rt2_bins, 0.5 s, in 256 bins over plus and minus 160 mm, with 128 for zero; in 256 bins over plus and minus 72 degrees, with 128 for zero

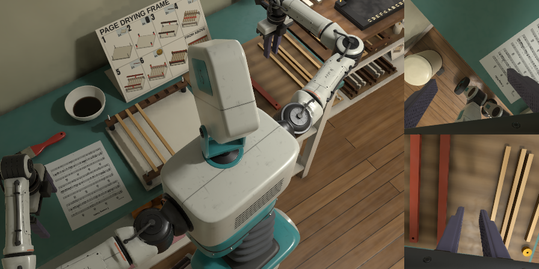R 407 -560 134, 0 1 -100, -12 -99 -1, 28. L 353 405 213, 0 0 -100, 77 -64 0, 128. Base. Camera -356 416 1438, 42 -35 -84, -66 -75 -2

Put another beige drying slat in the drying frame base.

0 125 81 121 128 128 128 199 128 128 128 128 128 128 0 128 128 128
